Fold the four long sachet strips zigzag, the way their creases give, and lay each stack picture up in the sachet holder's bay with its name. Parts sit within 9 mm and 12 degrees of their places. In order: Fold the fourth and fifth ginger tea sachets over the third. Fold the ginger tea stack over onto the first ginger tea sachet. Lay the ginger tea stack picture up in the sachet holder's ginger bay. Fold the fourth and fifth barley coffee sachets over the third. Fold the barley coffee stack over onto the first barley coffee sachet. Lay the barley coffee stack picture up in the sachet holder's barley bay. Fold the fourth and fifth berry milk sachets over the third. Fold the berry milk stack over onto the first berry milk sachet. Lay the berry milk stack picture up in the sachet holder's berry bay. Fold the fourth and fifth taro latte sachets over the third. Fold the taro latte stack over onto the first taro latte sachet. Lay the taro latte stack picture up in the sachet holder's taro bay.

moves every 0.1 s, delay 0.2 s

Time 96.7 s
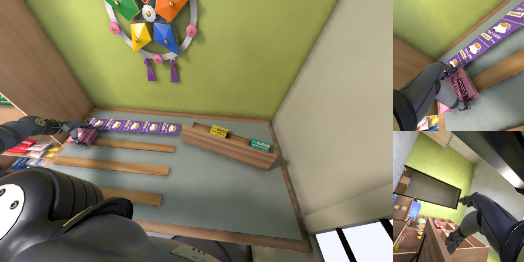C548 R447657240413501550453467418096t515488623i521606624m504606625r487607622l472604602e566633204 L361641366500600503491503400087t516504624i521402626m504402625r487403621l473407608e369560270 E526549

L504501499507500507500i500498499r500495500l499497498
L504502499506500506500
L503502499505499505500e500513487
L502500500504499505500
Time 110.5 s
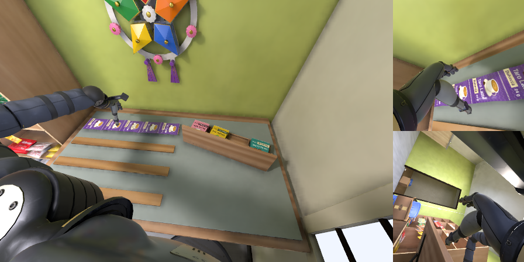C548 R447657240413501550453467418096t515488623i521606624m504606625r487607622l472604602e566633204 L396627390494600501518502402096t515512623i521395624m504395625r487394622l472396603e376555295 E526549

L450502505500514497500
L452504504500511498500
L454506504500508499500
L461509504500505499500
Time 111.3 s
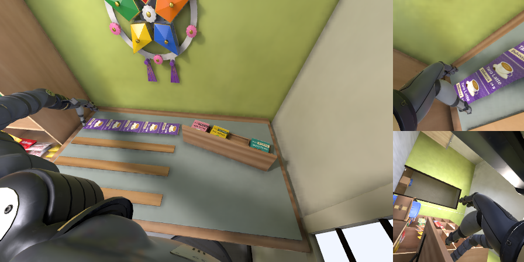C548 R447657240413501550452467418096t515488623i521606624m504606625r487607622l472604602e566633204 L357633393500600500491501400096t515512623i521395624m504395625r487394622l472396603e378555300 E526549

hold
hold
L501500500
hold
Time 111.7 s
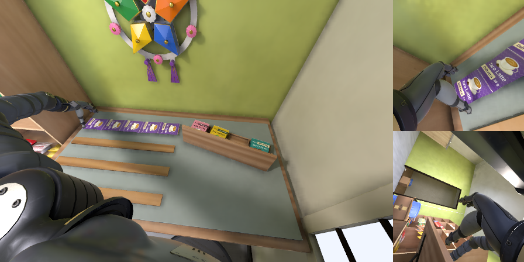C548 R447657240413501550452467418096t515488623i521606624m504606625r487607622l472604602e566633204 L355635394499600501491501400096t515512623i521395624m504395625r487394622l472396603e381555304 E526549

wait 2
L500504500
L500508500
L500512499
L500514500
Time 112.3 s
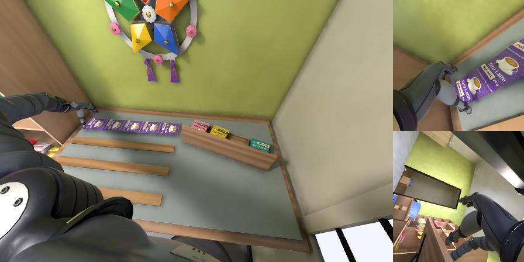C548 R447657240413501550453467418096t515488623i521606624m504606625r487607622l472604602e566633204 L355637394500600501491501400096t515512623i521395624m504395625r487394622l472396603e381555305 E526549

L500515500
L500513499
L500510499
L500505500
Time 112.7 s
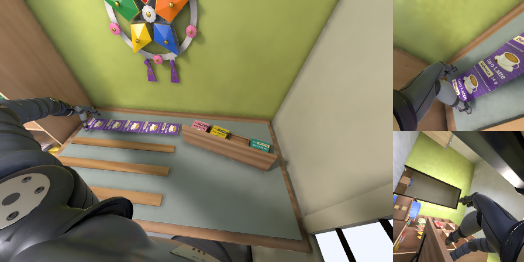C548 R447657240413501550453467418096t515488623i521606624m504606625r487607622l472604602e566633204 L355643394500600501491501400096t515512623i521395624m504395625r487394622l472396603e383557308 E526549

L500502499
hold
hold
Lt500494501i500505501m500507500r500507500l501505503
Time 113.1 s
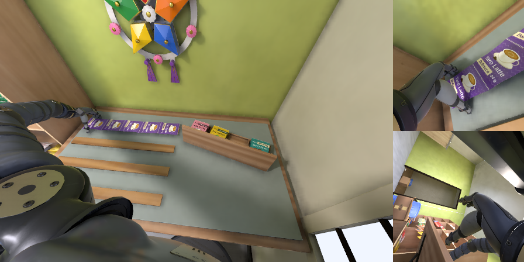C548 R447657240413501550453467418096t515488623i521606624m504606625r487607622l472604602e566633204 L355645394500600501491501400096t515512623i521395624m504395625r487394622l472396603e384560308 E526549

Lt500489501i500510501m500512500r500511500l501509505
Lt500489501i500512501m500511500r500511500l501509504
Lt500496501i500503500m500499500r500505500l500504502
Lt500494501i500501500m500499500r500504500l500502501
Lt500488501i500503501m500502500
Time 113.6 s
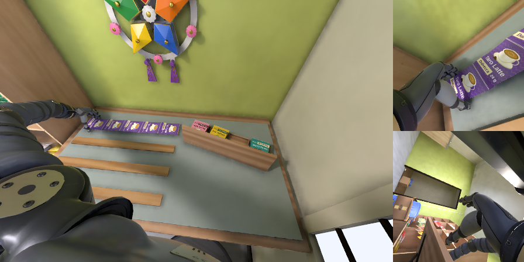C548 R447657240413501550453467418096t515488623i521606624m504606625r487607622l472604602e566633204 L355645394500600501491501400085t515503624i521403626m504403625r487403622l473403606e384560308 E526549

Lt500484501i500507501m500505500r500501500
Lr500502500
hold
hold
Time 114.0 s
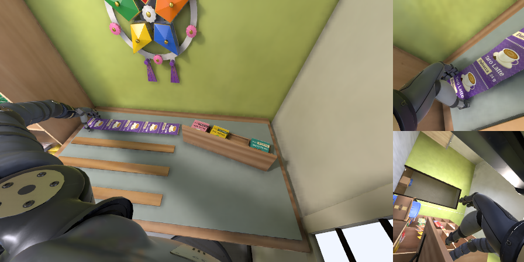C548 R447657240413501550453467418096t515488623i521606624m504606625r487607622l472604602e566633204 L355645394500600501491501400079t515499625i521406626m504405626r487405622l473407608e384560308 E526549

L500490500
L501480500
L503473500
L507470499
L512468499
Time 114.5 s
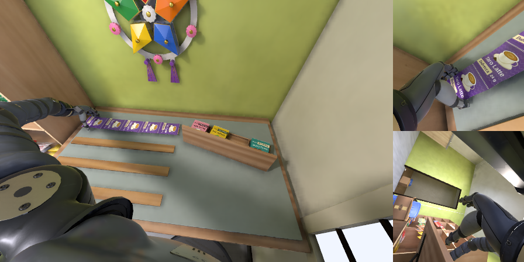C548 R447657240413501550453467418096t515488623i521606624m504606625r487607622l472604602e566633204 L355641393499600501491501400078t515499625i521406626m504405626r487405622l473407608e382558305 E526549

L518466498
L526465498
Re500500500 L533466497e491491481
L540473496
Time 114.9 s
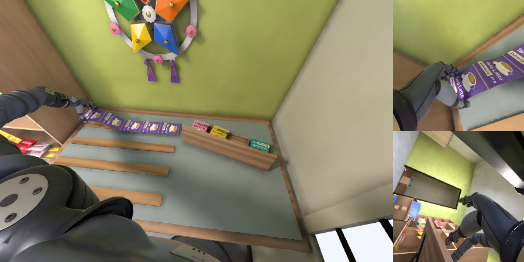C548 R447657240413501550453467418096t515488623i521606624m504606625r487607622l472604602e566633204 L360627393499600501491501400078t515499625i521406626m504405626r487405622l473407608e377554297 E526549

L546482495
L551493496
L551505496
L547517496
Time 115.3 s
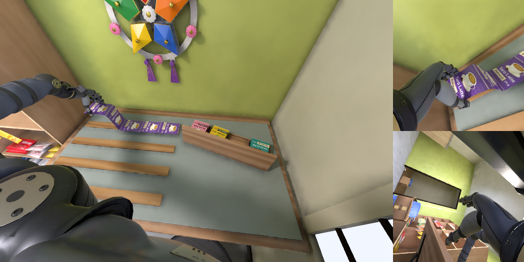C548 R447657240413500550453467418096t515488623i521606624m504606625r487607622l472604602e566633204 L375616392499600502491502400078t515499625i521406626m504405626r487405622l473407608e373550289 E526549

L541525495
L533529495499501499500
L525531495
L517530496500501499500
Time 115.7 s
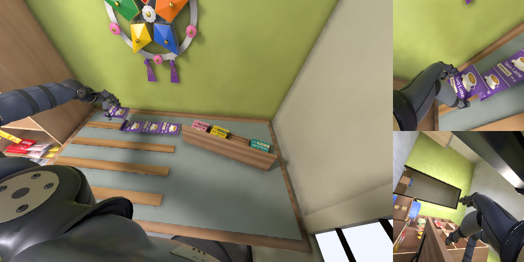C548 R447657240413501550453467418096t515488623i521606624m504606625r487607622l472604602e566633204 L398621390499600502491501400078t515499625i521405626m504405626r487405622l473407608e374550291 E526549

L512528496
L507525497500501500500
L505521498
L502513499
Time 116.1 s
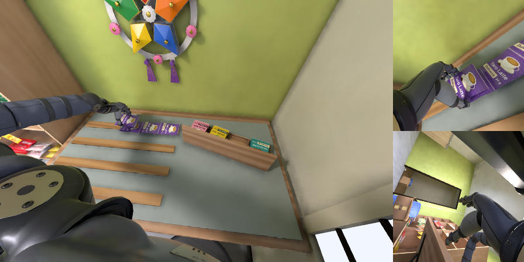C548 R447657240413501550453467418096t515488623i521606624m504606625r487607622l472604602e566633204 L406634388500600501490501401078t515499625i521405626m504405626r487405622l473407608e376552296 E526549

hold
L500500499
hold
Lt500491500i500505500m500502500
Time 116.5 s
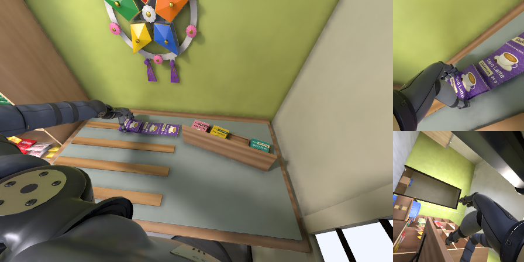C548 R447657240413501550453467418096t515488623i521606624m504606625r487607622l472604602e566633204 L407640387500600501489501401078t515499625i521405626m504405626r487405622l473407608e377553298 E526549

L500499500t500497500i500502500m500501500r500501500
Lt500501500i500499500m500499500r500499500l500499500
L500498500t500502500i500498500m500498500r500497500l500498499
Lt500503501i500497501m500496500r500496500l500497499
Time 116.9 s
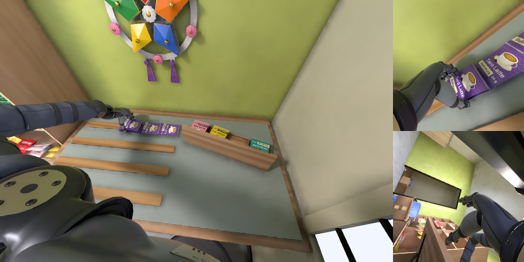C548 R447657240413501550453467418096t515488623i521606624m504606625r487607622l472604602e566633204 L407640387500600501489501401079t516499625i521405626m504405625r487405622l473407608e377553298 E526549

L500502500t500504500i500496500m500495500r500495500l500495498
L500505501t500507499i500494499m500492500r500492500l499490495
L500509501t500507499i500495499
L501510501i500496499l499493497
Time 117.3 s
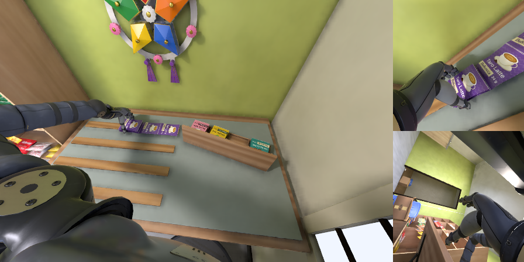C548 R447657240413501550453467418096t515488623i521606624m504606625r487607622l472604602e566633204 L407640388500600501489501401088t516503625i521401626m504401626r487401622l473405607e377553298 E526549

L501508501500499500500t500503499
L500505501
Lt499502500
Li500499500
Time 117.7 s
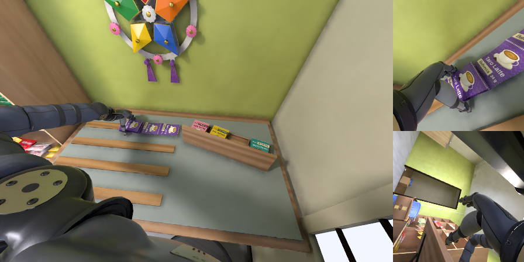C548 R447657240413501550453467418096t515488623i521606624m504606625r487607622l472604602e566633204 L407644388500600501490501401096t516510623i521396625m504395626r487395622l472397603e378555300 E526549

hold
hold
Lt500495502i500504501m500503500r501504500l500501501
Lt500487501i500511500m500511499r501512500l500506504
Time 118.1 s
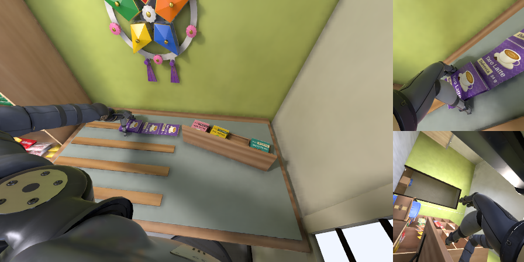C548 R447657240413501550453467418096t515488623i521606624m504606625r487607622l472604602e566633204 L407645388500600501490501401096t515512623i521396625m504395626r487395622l472396602e378555300 E526549

Li500510500m500511500r500512500l500507504
Lt500503499i500495498m500511500r500510500
Lt500499501i500495500m500498500r499500500l500503501
Lt500492502i500500501m500497500r500499500
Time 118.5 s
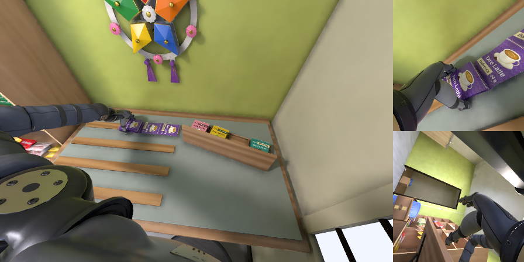C548 R447657240413501550453467418096t515488623i521606624m504606625r487607622l472604602e566633204 L407645388500600501490501401081t515502624i521406625m504405625r488406622l472402606e378555300 E526549

Lt501480502i500511502m500501500r500502500l500503501
L500500500i500510501r500502500
Lt500487500r500503500l500503502
Lr500504500
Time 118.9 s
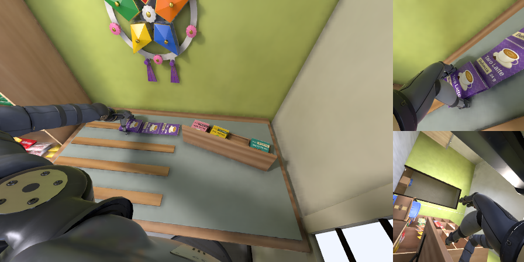C548 R447657240413501550453467418096t515488623i521606624m504606625r487607622l472604602e566633204 L407645388500600501490501401079t515499625i521404626m504405625r487405622l472405607e378555300 E526549

Li500505501l501502501
L500499500
L500491500t499487501l501500500
L501481500
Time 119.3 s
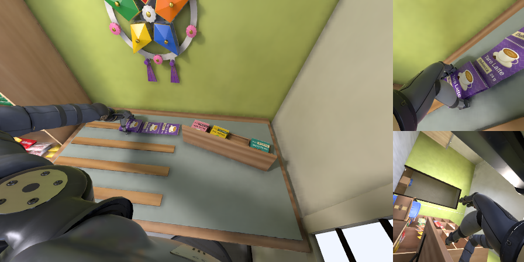C548 R447657240413501550453467418096t515488623i521606624m504606625r487607622l472604602e566633204 L407645388500600501490501401078t516499625i521405626m504406625r487406621l472405607e378555300 E526549

L503474499
L506470499
L511468498
L517465498t498487500
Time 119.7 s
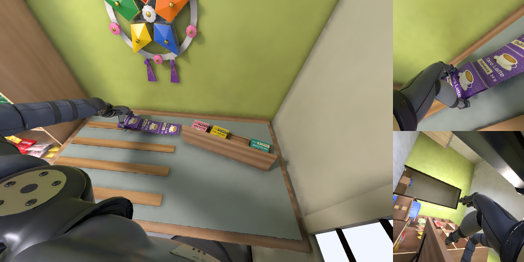C548 R447657240413501550453467418096t515488623i521606624m504606625r487607622l472604602e566633204 L408636388500600501490501401078t516499625i521405626m504406625r487406621l472405607e377553298 E526549

L525465498
L532466497
L541472496
L547480495
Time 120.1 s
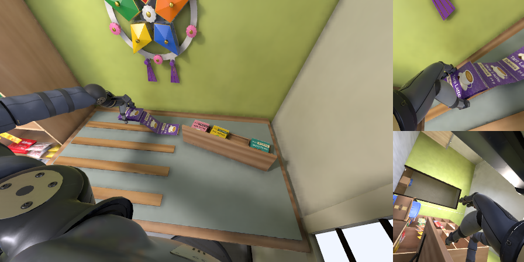C548 R447657240413501550453467418096t515488623i521606624m504606625r487607622l472604602e566633204 L417622387500600501490501401078t515499625i521405626m504406625r487406621l472405607e376551295 E526549

L551493495
L551504495
L547515495
L541524495e517509526
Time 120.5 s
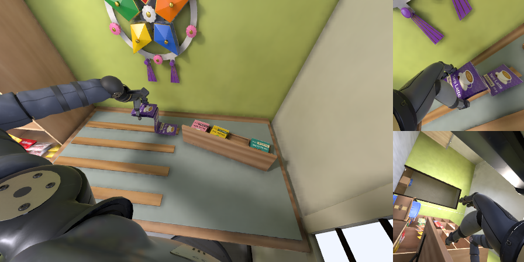C548 R447657240413501550453467418096t515488623i521606624m504606625r487607622l472604602e566633204 L437615385500600501490501401078t515499625i521405626m504406625r487406621l472405607e379553301 E526549

L534529496e517508523
L526530498
L518530498
L513528498
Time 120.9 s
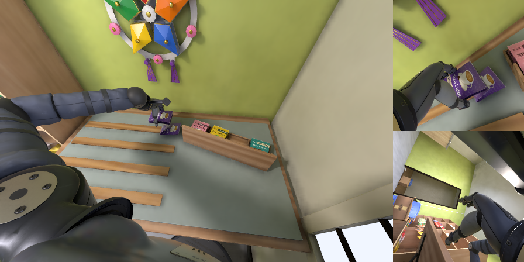C548 R447657240413501550452467418096t515488623i521606624m504606625r487607622l472604602e566633204 L454626383500600501490501401078t515499625i521405626m504406625r487406621l472405607e386557312 E526549

L508525498
L505522499
L502514499
hold
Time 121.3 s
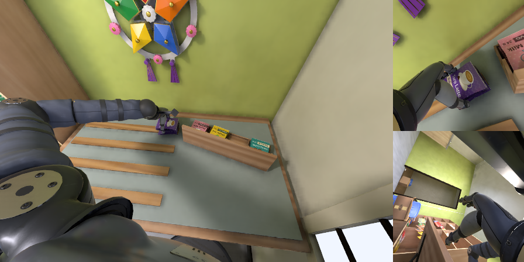C548 R447657240413501550453467418096t515488623i521606624m504606625r487607622l472604602e566633204 L459637383500600501490501401078t515499625i521405626m504406625r487406621l472405607e391562317 E526549

hold
L500499500
Lt499490501i500504501m500501500r501503500
Lt499496500i500502500r500501500
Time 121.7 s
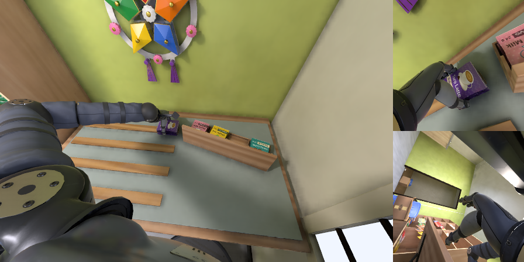C548 R447657240413501550453467418096t515488623i521606624m504606625r487607622l472604602e566633204 L459640382500600501490501401078t515499625i521405626m504406625r487406621l472405607e392563318 E526549

L500498500t500501500i500499500m500499500r500499500l500499500
Lt500502500i500498500m500498500r500498500l500498499
Lt500503500i500499501m500496500r500496500l500497499
L501500500502500500500t500503500i500497500m500495500r500495500l500496498
L501503500505500500500t500511498i500488496m500488499r500489500l499490495
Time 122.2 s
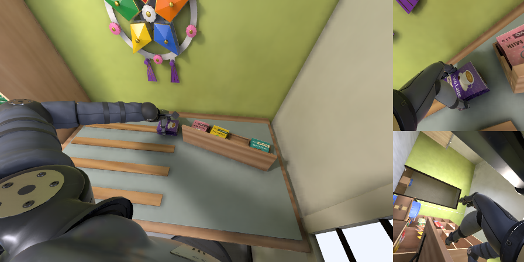C548 R447657240413501550453467418096t515488623i521606624m504606625r487607622l472604602e566633204 L459640383500600501490501401082t515501624i521403626m504405625r487405621l473405607e392563318 E526549

L502505499508500500500t500511498i500486494m500489499r500489499l500494496
L502504498511500499500i500492497l500494496
L502503498510500499500i500499500l500497498
L501502499507500499500i500503502
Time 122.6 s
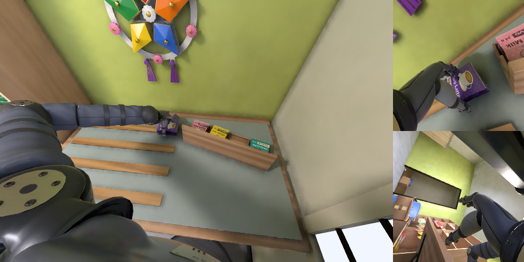C548 R447657240413501550453467418096t515488623i521606624m504606625r487607622l472604602e566633204 L460641383500600508490508401096t515511623i521392623m504394625r487394621l472397603e392564317 E526549

L501501500504500499500
hold
hold
hold
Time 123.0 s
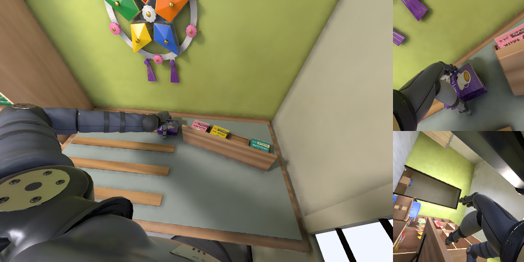C548 R447657240413501550453467418096t515488623i521606624m504606625r487607622l472604602e566633204 L460642383502598519490519402096t515514622i521391623m504392625r487391620l472394601e391565316 E526549

Lt500491502i500509502m500508501r500508501l500505503
Lt500487502i500513502m500513501r500512501l500508505
Li500510501r500511501
Lt500494500i500504500m500505500l500505503
Lt500501500i500499500m500505500r500505500
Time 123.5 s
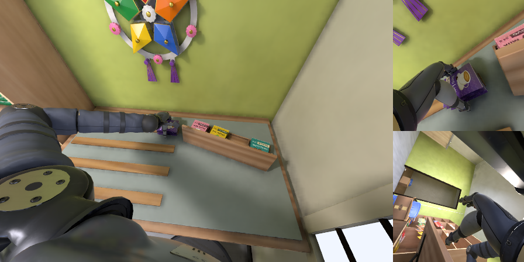C548 R447657240413501550453467418096t515488623i521606624m504606625r487607622l472604602e566633204 L460642383502598520490520402087t515505624i521403626m504401625r487400621l472399604e391565316 E526549

Lt500493501i500503501m500501500r500506500l500506503
Lt501478501i500511501m500504500
Lt502465499i499519501m500507500r500505500
Lt501463499i499518501r501505500l501501500
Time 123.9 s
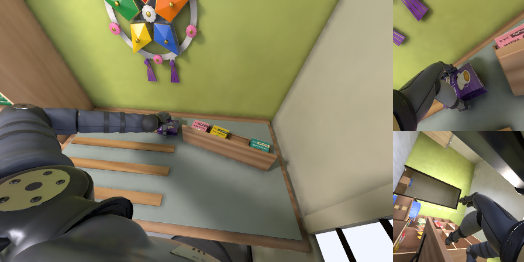C548 R447657240413501550453467418096t515488623i521606624m504606625r487607622l472604602e566633204 L460642383502598520490520402083t515503624i521404626m504406625r487407621l472405607e391565316 E526549

Lt500465498i500517500m500507499
Lt500469499i500515501m500506500r501505500l501500500
Lt500471499i500514501l500505502
Lt499473499i500512501m500505500
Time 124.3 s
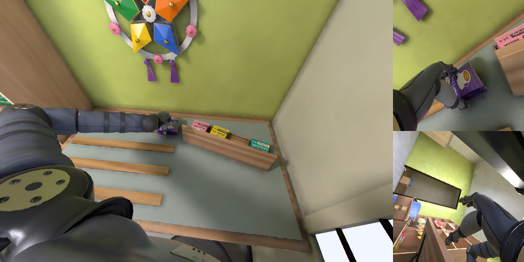C548 R447657240413501550453467418096t515488623i521606624m504606625r487607622l472604602e566633204 L460642383502598519490520402079t516501625i521407625m504408625r487407621l472405607e391565316 E526549

Lt499474500i500512501m500504500l500499500
Lt498475500i500511501l501503501
Lt498476500i500510501
L500499500t498477500l500499500
L500497500m501503500l500504501
L500495500
L500492499t499478500i500509501r500504501
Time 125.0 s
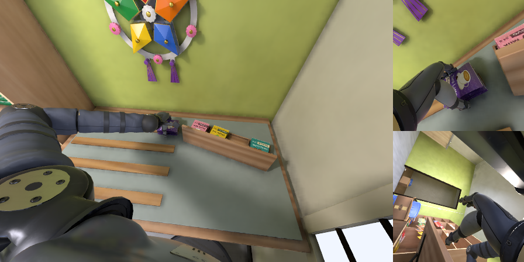C548 R447657240413501550453467418096t515488623i521606624m504606625r487607622l472604602e566633204 L460642383502598519490520402079t516502624i521407625m504408626r488408621l472406607e391565316 E526549

L500488499t498478500m500503500l500503501
L500485500
L500483500r500503500
L501483500
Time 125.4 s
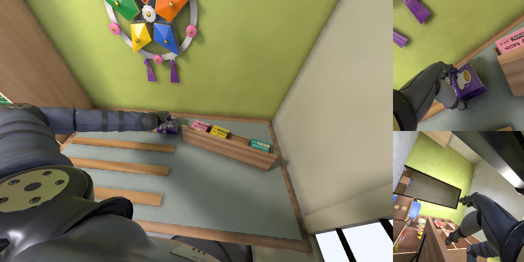C548 R447657240413501550453467418096t515488623i521606624m504606625r487607622l472604602e566633204 L460639383502598519490520402080t515502624i521407625m504408626r487408622l472406607e390564315 E526549

L500486500t498479501i500508501m500502500r500502500
L500490500t498480501
hold
Lt498478501r501503500
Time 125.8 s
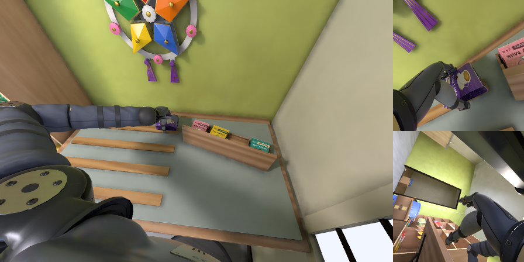C548 R447657240413501550453467418096t515488623i521606624m504606625r487607622l472604602e566633204 L460632383502598520490520402080t515502624i521407625m504408626r487408622l472406607e389562314 E526549

Lt498477500i500509501m500503500
Li500510501
L501497499t498476500
L502493499
L505487499
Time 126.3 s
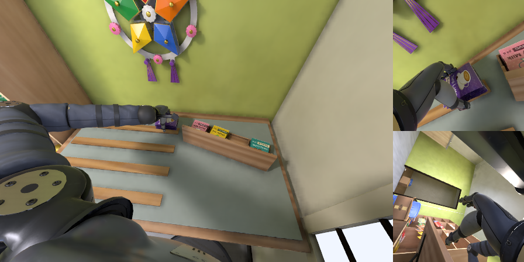C548 R447657240413501550453467418096t515488623i521606624m504606625r487607622l472604602e566633204 L461631383502598520490520402080t515502624i521407625m504408626r488407622l472406607e389562314 E526549

L509478498500501500500
L512469496500504500500
L515459495500507500500t498478500e499488500
L517454494500510500500
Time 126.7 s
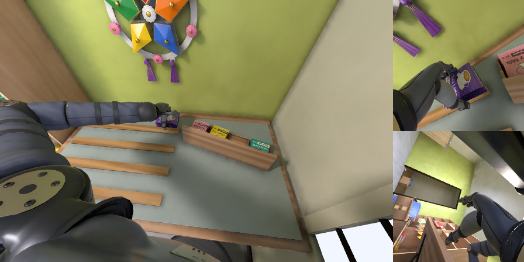C548 R447657240413501550453467418096t515488623i521606624m504606625r487607622l472604602e566633204 L463625382502598520490520403080t515502624i521407625m504408626r488407622l472406607e389561314 E526549

L518451495500514500500
L518452495500517500500
L518453495500518500500i501509501r500503500l499503501
L518456496500519500500
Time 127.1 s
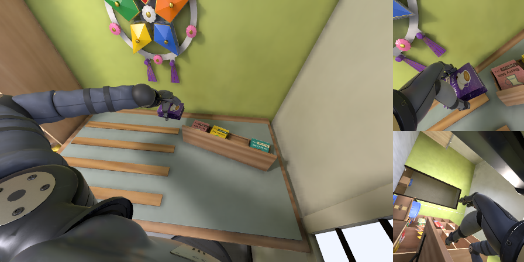C548 R447657240413500550453467418096t515488623i521606624m504606625r487607622l472604602e565633204 L470606380505598519475520405080t515502624i521407625m504408626r488407622l472406607e388556314 E526549

L520457497500519500500
L523459499500519500500t498479501i500508501
L528463502499519500500
Re501500500 L533470506499518499500e522491521
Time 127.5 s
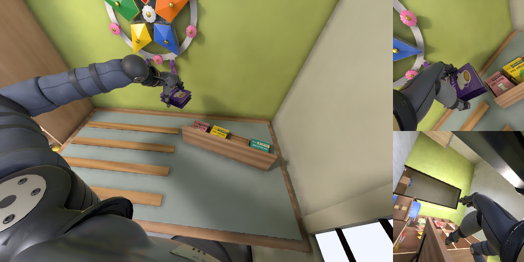C548 R447657240413501550453467418096t515488623i521606624m504606625r487607622l472604602e566633204 L477589378509598518452520414080t515502624i521407625m504408626r487408621l472406607e389553315 E526549

L538479510500518499500
L542488511501518500500t498476500i500510501r500504500
L545495508500518500500
L546499502500518500500
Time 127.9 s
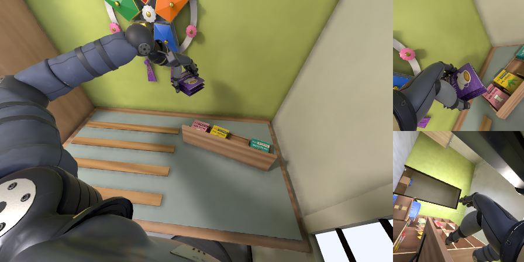C548 R447657240413501550452467418096t515488623i521606624m504606625r487607622l472604602e566633204 L492574381514598513428519433080t515502624i521407625m504408626r487408621l472406607e398550324 E526549

L545500494501519499500
L544499486501519499500
L542499480500518500500e529499513
L540500477500518500500e530499512
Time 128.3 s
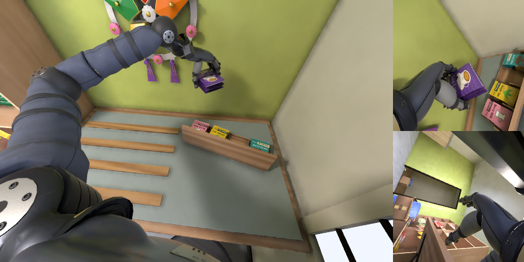C548 R447657240414501550452467418096t515488623i521606624m504606625r487607622l472604602e565633204 L512573381517598509412519456080t515502624i521407625m504408626r487408621l472406607e413550334 E526549

L539500474500518499500e528503510
L538503473500518499500e531505509
L537507473500519500500e531505508
L533514475500518500500
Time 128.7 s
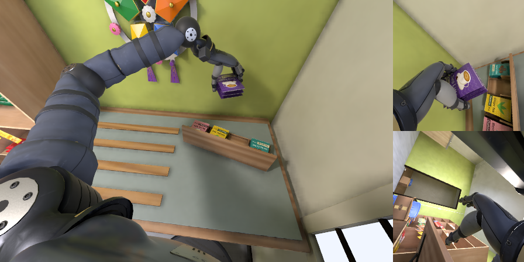C548 R447657240413500550452467418096t515488623i521606624m504606625r487607622l472604602e565633204 L530573371519598504403519483080t515502624i521407625m504408626r487408621l472406607e426551339 E526549

L528522479500517500500
L521531484500517500500
L514538490500517499500
L509544494500516499500
